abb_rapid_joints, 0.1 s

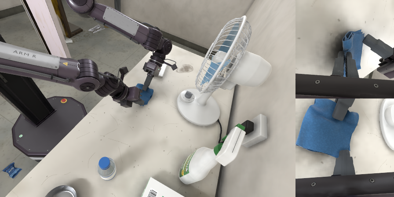R joints 65 -10 -104 34 -22 -3 23, 642 175 818, 45 51 -74, 79 16 59, 0. L joints 53 1 48 29 31 -92 -59, 617 258 823, 2 -66 -75, 0 -75 66, 4. Torso joints 785. Camera 783 -170 1333, -19 58 -79, 87 47 13
T_ROB_R: MoveAbsJ [64.6,-10.0,-104.1,34.4,-21.5,-3.3,22.7], vmax, fine, tool0;
T_ROB_R: g_MoveTo 0.0;
T_ROB_L: MoveAbsJ [52.5,1.3,48.2,29.4,31.3,-92.1,-59.3], vmax, fine, tool0;
T_ROB_L: g_MoveTo 3.7;
Set_torso [784.7];

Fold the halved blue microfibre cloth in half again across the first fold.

T_ROB_R: MoveAbsJ [64.3,-10.5,-104.2,33.5,-21.4,-3.0,22.6], vmax, fine, tool0;
T_ROB_R: g_MoveTo 0.4;
T_ROB_L: MoveAbsJ [52.7,1.5,48.3,28.9,31.1,-91.9,-59.1], vmax, fine, tool0;
T_ROB_L: g_MoveTo 3.4;
